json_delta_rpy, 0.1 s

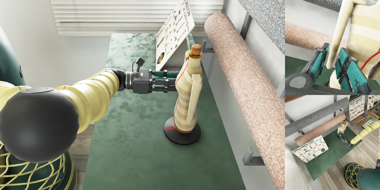R 725 -351 175, 93 -35 -3, -35 -93 -1, 27. Base. Camera 373 -929 698, 28 70 -66, 93 -36 1

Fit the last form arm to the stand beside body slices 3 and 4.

{"arm": {"position": {"x": -10.8, "y": 4.0, "z": 0.2}}}
